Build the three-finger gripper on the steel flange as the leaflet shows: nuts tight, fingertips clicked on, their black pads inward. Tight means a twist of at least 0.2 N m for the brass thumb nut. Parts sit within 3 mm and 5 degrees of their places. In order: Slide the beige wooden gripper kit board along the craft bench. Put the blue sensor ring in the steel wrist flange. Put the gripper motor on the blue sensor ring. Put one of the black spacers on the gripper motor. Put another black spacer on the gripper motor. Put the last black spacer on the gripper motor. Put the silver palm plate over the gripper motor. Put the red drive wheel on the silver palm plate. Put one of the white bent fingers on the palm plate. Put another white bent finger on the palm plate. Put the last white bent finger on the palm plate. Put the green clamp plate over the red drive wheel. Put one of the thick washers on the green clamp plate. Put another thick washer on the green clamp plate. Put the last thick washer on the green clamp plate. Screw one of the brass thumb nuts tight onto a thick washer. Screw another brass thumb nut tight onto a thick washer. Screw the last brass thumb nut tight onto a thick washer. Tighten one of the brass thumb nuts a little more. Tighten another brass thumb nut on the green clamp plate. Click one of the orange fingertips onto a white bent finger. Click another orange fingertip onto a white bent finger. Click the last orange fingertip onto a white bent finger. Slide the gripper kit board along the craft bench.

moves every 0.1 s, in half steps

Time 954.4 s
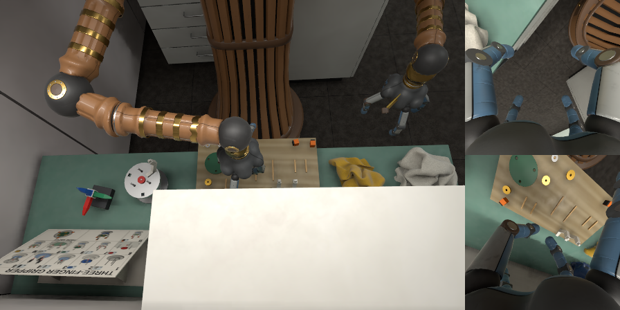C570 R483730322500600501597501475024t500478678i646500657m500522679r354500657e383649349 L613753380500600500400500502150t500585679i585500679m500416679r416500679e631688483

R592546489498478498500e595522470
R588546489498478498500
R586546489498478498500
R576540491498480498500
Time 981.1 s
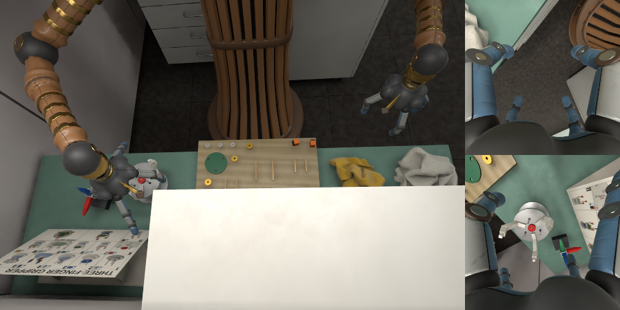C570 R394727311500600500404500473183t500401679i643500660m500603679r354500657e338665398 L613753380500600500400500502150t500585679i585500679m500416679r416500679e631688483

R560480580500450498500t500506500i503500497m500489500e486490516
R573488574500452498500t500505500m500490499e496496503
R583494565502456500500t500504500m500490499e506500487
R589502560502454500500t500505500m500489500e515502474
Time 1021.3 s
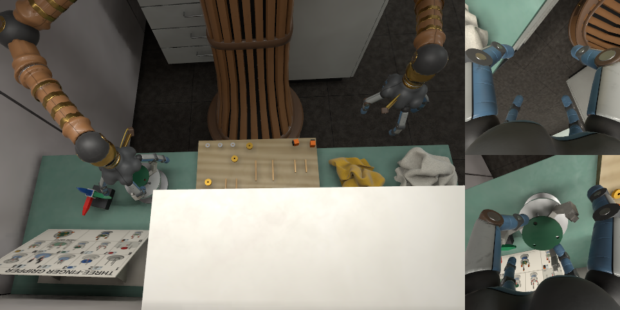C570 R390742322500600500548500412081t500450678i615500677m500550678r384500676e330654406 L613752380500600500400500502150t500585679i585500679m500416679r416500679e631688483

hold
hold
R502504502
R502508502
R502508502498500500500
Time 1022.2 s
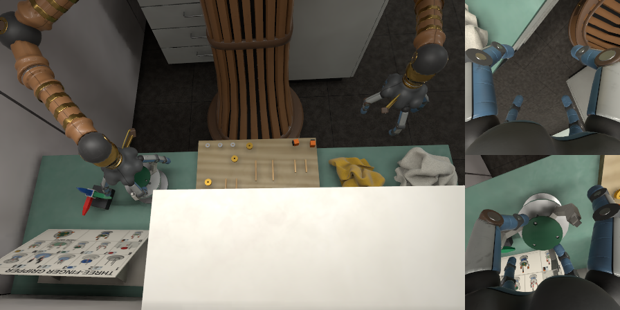C570 R390745322500600500548500412081t500450678i615500677m500550678r384500676e330655406 L613752380500600500400500502150t500585679i585500679m500416679r416500679e631688483

R500514502
R500518504
R500518502
R500514502
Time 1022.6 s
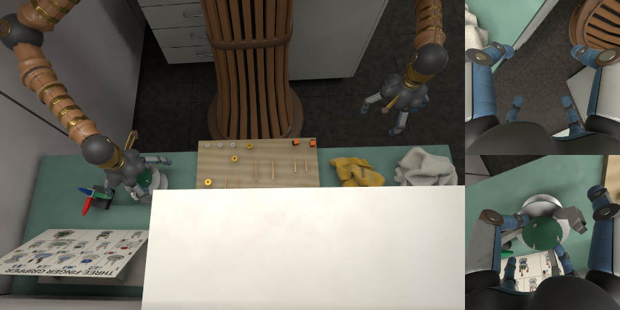C570 R390749322500600500548500412081t500450678i615500677m500550678r384500676e331657406 L613753380500600500400500502150t500585679i585500679m500416679r416500679e631688483

R500510502
R500506502
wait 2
Rt500509497m500486496
Rt500501500m500499500
Rt500499500m500501500
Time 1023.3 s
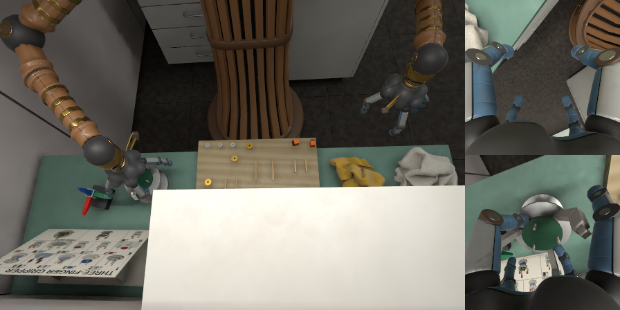C570 R390751322500600500548500412083t500449679i615500677m500552679r384500676e331658406 L613753380500600500400500502150t500585679i585500679m500416679r416500679e631688483

Rt500499500m500501500
Rt500498500m500502500
Rt500498500m500502500
Rt500492500i513500494m500507500r488500494
Rt500491500i520500489m500508500r483500491
Rt500492500i522500486m500508500r483500490
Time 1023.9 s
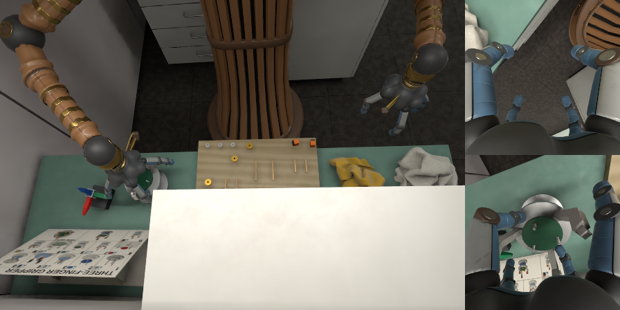C570 R390751322500600500548500412097t500441678i627500672m500558678r373500671e331658406 L613753380500600500400500502150t500585679i585500679m500416679r416500679e631688483

Ri514500490m500506500r485500489
R500484502t500499500i512500490m500501500r486500489
R500456502t500507499i505500496m500490499r493500495
R500430502t500514498i496500503m500479496r503500503
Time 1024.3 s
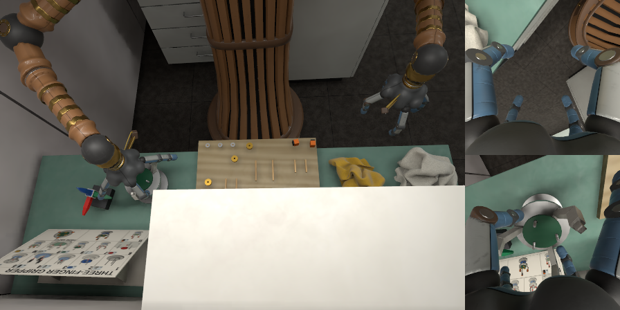C570 R390746322500600499548499412100t500439678i644500659m500559678r356500659e330656406 L613753380500600500400500502150t500585679i585500679m500416679r416500679e631688483

R500420502t500500501i502500498m500500501r498500498e489456493
R505422511t500495502i504500497e489454495
R513430528t500494501
R524446549t500507500m500493500
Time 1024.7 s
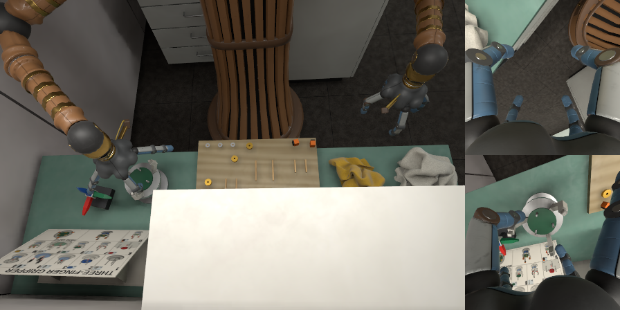C570 R391732324500600499548499412097t500441679i645500658m500557679r356500658e327647407 L613753380500600500400500502150t500585679i585500679m500416679r416500679e631688483

R537464571t500512500m500488500
R552478581502502500500t500512500m500487500
R565488579t500512500m500488500e500506504
R574498570t500512500m500487500e505510489
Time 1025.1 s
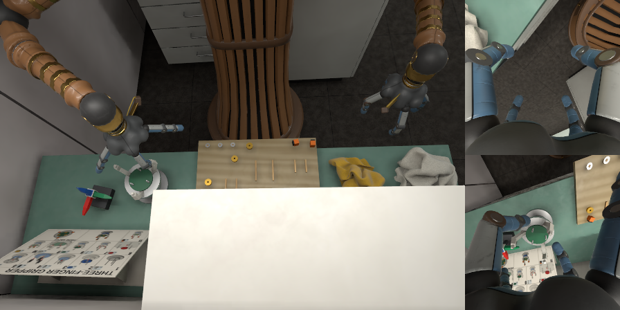C570 R402724341500600499547499412069t500455679i646500657m500544679r354500657e326647411 L613752381500600500400500502150t500585679i585500679m500416679r416500679e631688483

R581508563t500512500m500487500e513520475
R582524553t500512500m500487500
R579542542t500509500
R572558535t500506498i499500501m500491497r502500502
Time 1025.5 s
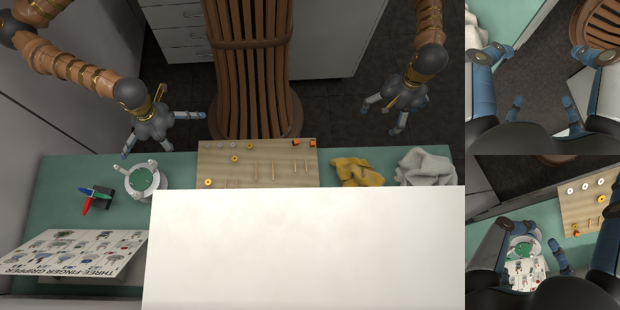C570 R420729352499600499547500412039t500470679i646500657m500529679r354500657e330654404 L613753380500600500400500502150t500585679i585500679m500416679r416500679e631688483

R565568528t500502500i499500500m500497500r499500500
R562576524t500502499m500496498r499500500
R560578522t500509496i498500502m500488494r505500504
R558578519498502498500t500501500i504500497m499500500r501500501e541554477
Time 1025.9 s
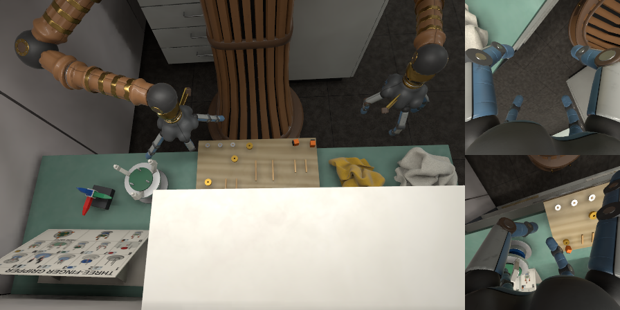C570 R434746357499600500547501412026t500476677i641500662m500522676r355500659e339667398 L613753380500600500400500502150t500585679i585500679m500416679r416500679e631688483

R556576517t500504499i503500497m500494498r501500500
R548564516t500497503i504500496m500506504r495500495
R537548513t500502499i502500498m500497499r497500497
R521530509t500498501m500505502r497500497
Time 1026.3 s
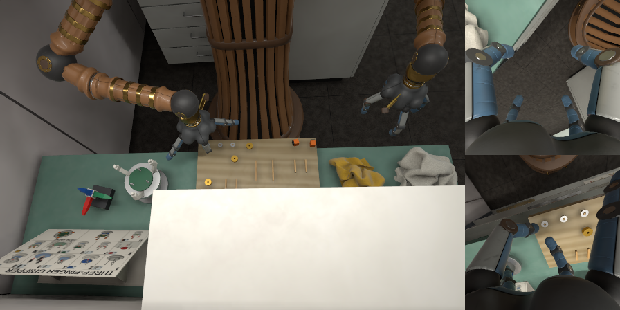C570 R445761360500600500546500411025t500477678i642500662m500521677r360500662e347677394 L613753380500600500400500502150t500585679i585500679m500416679r416500679e631688483

R507512505
R500502504i505500496m500504502r497500497
R498500504500500500500t500499501r497500497
Rr497500497
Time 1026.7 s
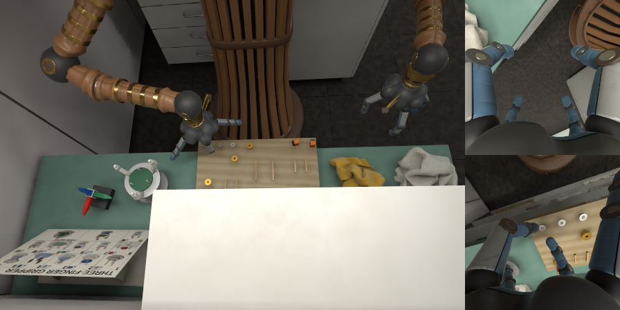C570 R446762361500600500546500411029t500475678i645500659m500525679r362500664e348679394 L613753380500600500400500502150t500585679i585500679m500416679r416500679e631688483

R498506500r496500496
R498518500
R498526502502500500500r494500495
R498526502
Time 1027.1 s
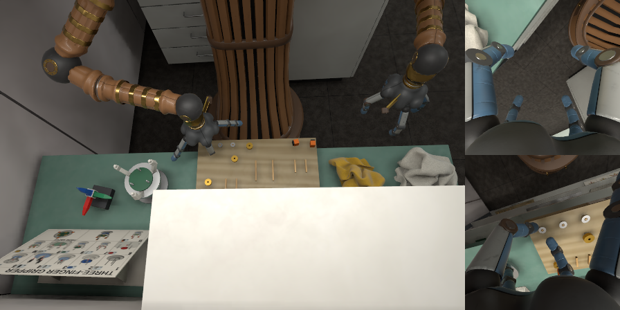C570 R446766360499600500546501411030t500475679i646500657m500525679r363500665e349680394 L613753380500600500400500502150t500585679i585500679m500416679r416500679e631688483

R498522502
R498520502r495500496
R498514502r495500496
Rr495500496
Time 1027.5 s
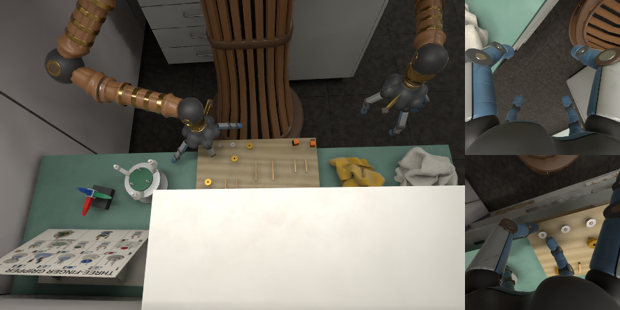C570 R446771360499600501546501411030t500475679i646500657m500525679r358500662e350682395 L613753380500600500400500502150t500585679i585500679m500416679r416500679e631688483

Rr496500496
Rt500503500m500497500r497500497
Rt500505500m500495500
Rt500505500m500495500
